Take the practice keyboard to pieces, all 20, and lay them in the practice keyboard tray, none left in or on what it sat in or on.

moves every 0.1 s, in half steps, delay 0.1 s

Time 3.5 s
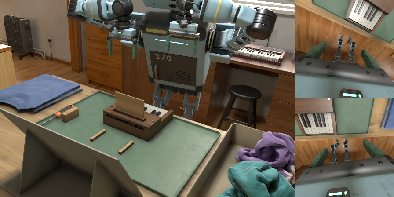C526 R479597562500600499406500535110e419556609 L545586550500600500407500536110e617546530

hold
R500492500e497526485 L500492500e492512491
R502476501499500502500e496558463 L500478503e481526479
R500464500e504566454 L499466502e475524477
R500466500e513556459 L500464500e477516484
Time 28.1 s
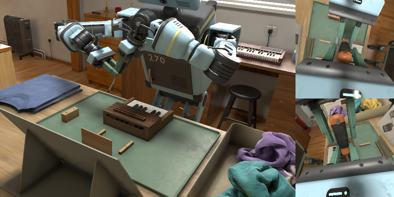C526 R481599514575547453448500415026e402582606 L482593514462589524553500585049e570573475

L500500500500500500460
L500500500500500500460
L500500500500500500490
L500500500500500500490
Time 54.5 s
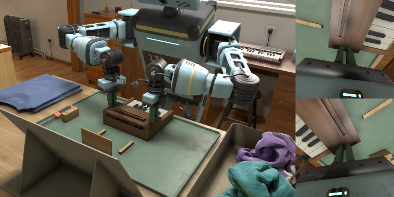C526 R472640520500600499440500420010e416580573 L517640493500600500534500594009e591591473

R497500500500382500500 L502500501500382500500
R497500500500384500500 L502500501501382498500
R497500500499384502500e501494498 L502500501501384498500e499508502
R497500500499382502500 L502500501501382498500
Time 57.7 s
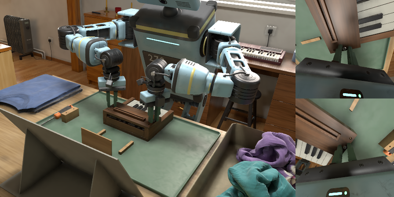C526 R472640520500600500400500498017e416581573 L517640494500600500595500532017e591589473

R502500501500618500500 L500500500499618502500
R500500500502618501500e501502498 L500498500500618500500
R500502500502618501500 L500500500500618500500
R500500500499616502500 L498500499500616500500
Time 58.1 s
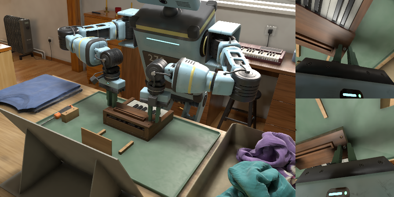C526 R472640520500600500427500568017e416582573 L517640494500600500590500457017e591587473

R500500500499610502500e499502502 L500500500500610500500
R500500500500570500500 L500500500500570500500
hold
hold
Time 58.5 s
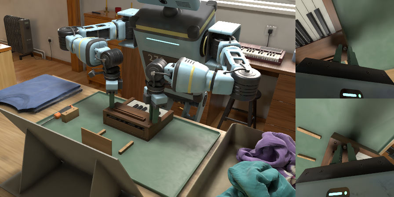C526 R472640520500600500492500600017e416582573 L517640494500600500538500407017e591587473

hold
R500500500500500500483 L500500500500500500483
hold
hold
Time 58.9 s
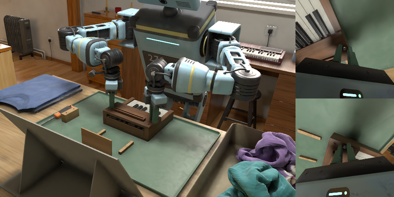C526 R472640520500600500492500600010e416582573 L517640493500600500537500407011e591587473

hold
R500500500500474500500 L500500500500476500500
R500500500500430500500 L500500500500432500500e500498500
R501500498500398500500 L500500500500398500500
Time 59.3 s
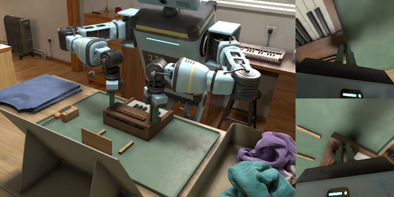C526 R472640520500600500478500598009e416582573 L517640493500600500550500413010e591587473

R500500500500386500500 L500500500500386500500
R500500500501384498500e500492500 L500500500500384500500
R500500500501384498500 L500500500500382500500
R500500500501382498500 L500500500500382500500e500504500
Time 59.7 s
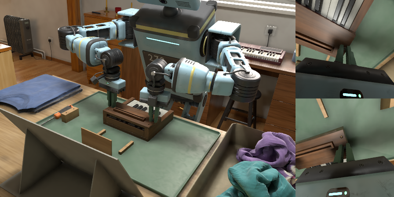C526 R472640520500600500413500549010e416582573 L517640493500600500598500479010e591588473

R500500500500384500500 L500500500500384500500
R500500500498382499500e500492500 L500500500500382500500
R500500500500382497500 L500500500500382500500
R500500500501382498500 L500500500500382500500
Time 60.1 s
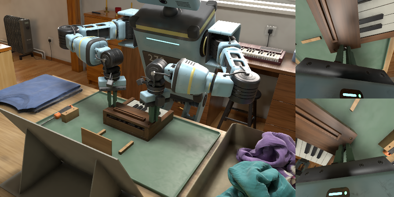C526 R472640520500600500411500454010e416580573 L517640493500600500571500570010e591590473

R500500500500384500500 L500500500500384500500e500506500
R500500500500384500500e503492497 L500500500500384500500
R500500500500382500500 L500500500500382500500
R500500500500382500500 L500500500500382500500
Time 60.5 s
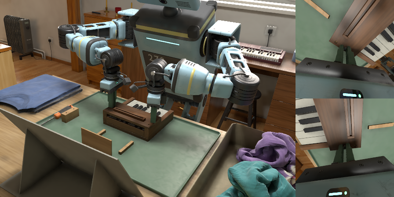C526 R472640520500600500467500406009e416580573 L517640493500600500504500600010e591591473

R500500500500382500500e501496498 L500500500500382500500
R500500500500384500500 L500500500500384500500
R500500500501384498500 L500500500500384500500
R500500500501382498500e500496500 L500500500500382500500e500508500
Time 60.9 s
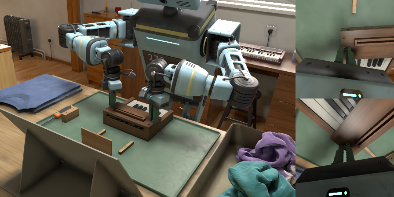C526 R472640520500600500560500420010e416579573 L517640493500600500419500559010e591594474

R500500500500382497500 L500500500500382500500
R500500500498382499500 L500500500500382500500
R500500500498382499500e500494500 L500500500500382500500
R501500498500408500500 L500500500500408500500
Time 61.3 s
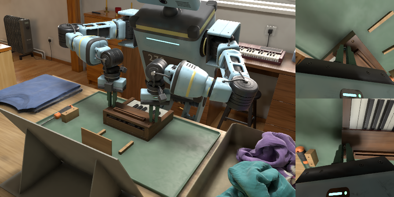C526 R472640520500600500599500484010e416579573 L517640493500600500401500486010e591596474

R501500498500456500500 L500500500500456500500
R501500498500488500510 L500500500500488500510
R501500498500500500507 L500500500500500500507
hold
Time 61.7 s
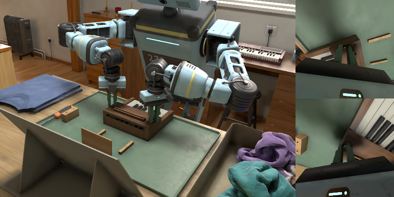C526 R472640520499600500599501515017e416578572 L517640493500600500410500457017e591598475

hold
R499500502500526500500 L500500500500526500500e501490498
R499500502500572500500 L500500500500572500500
R500500500500606500500 L500500500500604500500
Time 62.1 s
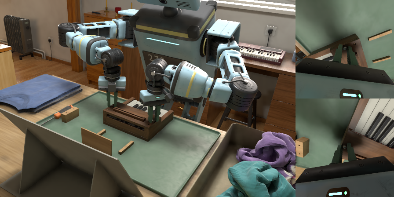C526 R472639520500600500600500500016e416578572 L517640493500600500404500471017e591597475

R500502500500616500500e499504502 L500502500500616500500
R498500499499618502500 L500500500500618500500
R500498500499618502500 L500500500500618500500e501484496
R500500500500616500500e500500500 L500500500500618500500
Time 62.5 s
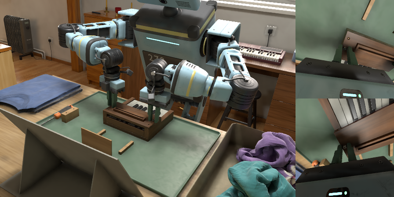C526 R472640520500600500565500424016e416579573 L517640493500600500415500552017e591595474

R500500500500616500500 L500500500500618500500
R500500500500616500500 L500500500500618500500
R500500500502618501500e500502500 L500500500500618500500
R500500500502618501500 L500498500500616500500
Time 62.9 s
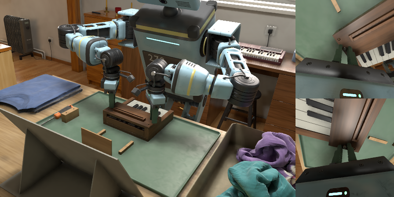C526 R472640520500600500485500401017e416580573 L517640493500600500486500599017e591592474

R500500500499616502500 L500500500500616500500
R500502500499618502500e500502500 L500502500500618500500e500488497
R500500500500618500500 L500500500500618500500
R500500500500618500500 L500498500500618500500
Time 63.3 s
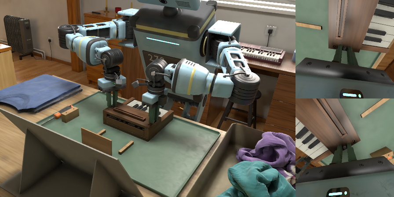C526 R472640520500600499414499448016e416580573 L517640493500600500567500575017e591590473

R500500500500618500500e500502500 L500500500500618500500
R500500500500616500500 L500500500500618500500
R500498500500616500500 L500500500500618500500e498488499
R500500500500616500500 L500500500500618500500
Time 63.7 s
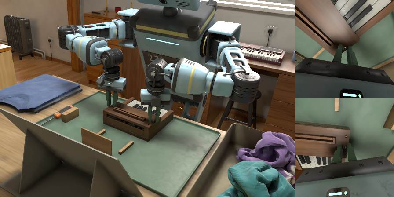C526 R472640520500600500409500542016e416581573 L517640493500600500599500485017e591588473

R500500500500618500500e500502500 L500500500500618500500
R500502500500618500500 L500500500500618500500
R500500500499616502500 L500500500499616502500
R500500500500592500500 L500500500500590500500e501490498
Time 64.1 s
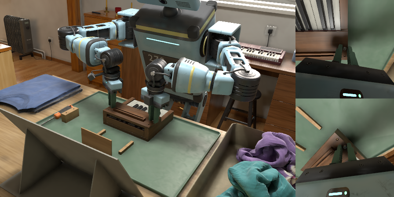C526 R472640520500600500463500593016e416582573 L517640493500600500561500421017e591587473

R502500501500546500500 L500500500500546500500
R500500500
hold
hold
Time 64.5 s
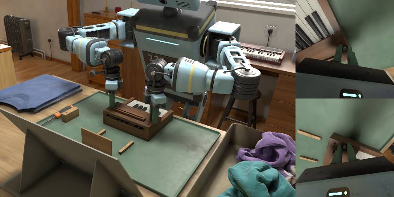C526 R472640520500600500494500600016e416583573 L517640493500600500534500406017e591586473

R500500500500500500483 L500500500500500500483
hold
hold
hold
R500500500500486500500 L500500500500472500500
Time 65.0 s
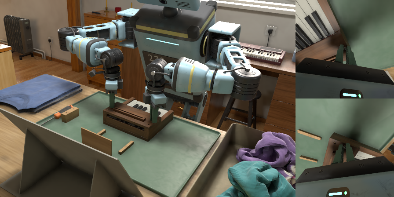C526 R472640520500600500494500600010e416583573 L517640493500600500534500406010e591586472

R500500500500462500500 L500500500500426500500
R500500500500446500500e500492500 L500500500500392500500
R500500500500440500500 L500500500500384500500
R500500500501426498500 L500500500500382500500
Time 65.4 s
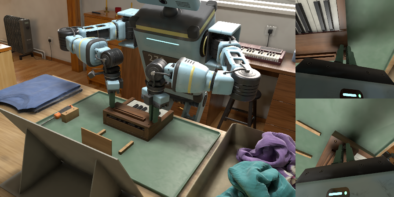C526 R472640520500600500471500596010e416582573 L517640493500600500573500431010e591587473

R500500500501406498500 L500500500500382500500e500504500
R500500500500390500500 L500500500500384500500
R500500500500384500500e501490498 L500500500500382500500
R500500500500382500500 L500500500500382500500
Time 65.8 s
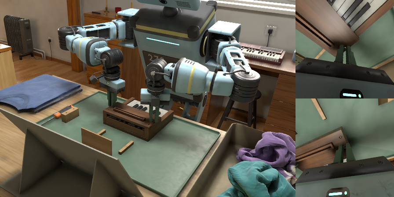C526 R472640520500600500412500547010e416581573 L517640493500600500597500522010e591589473

R500500500501382498500 L500500500500384500500
R500500500501382498500e500494500 L500500500500382500500e500506500
R500500500500384500500 L500500500500382500500
R500500500498384499500 L500500500500384500500
